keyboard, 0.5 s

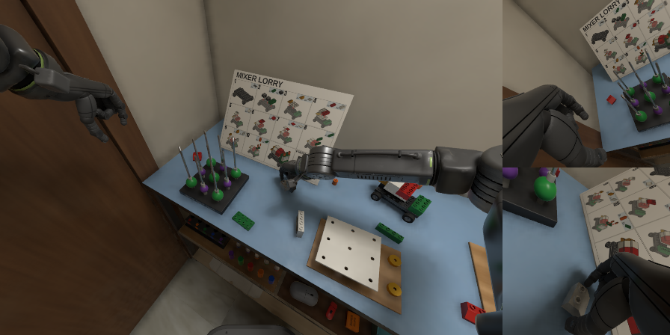R 120 503 413, 0 100 0, -41 0 91, 30, tips 13 10 105, 12 69 105, 5 36 63, -8 34 55, -18 33 50. L -269 217 316, -1 100 -1, -17 -1 -98, 28, tips 12 -11 104, 12 -68 105, 5 -36 62, -8 -33 55, -18 -32 50. Base. Head 0 46. Camera 523, 0 72 70, 100 0 0

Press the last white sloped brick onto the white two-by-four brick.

R> x9 thumb 0 6 0 index 0 -7 0 L> x1
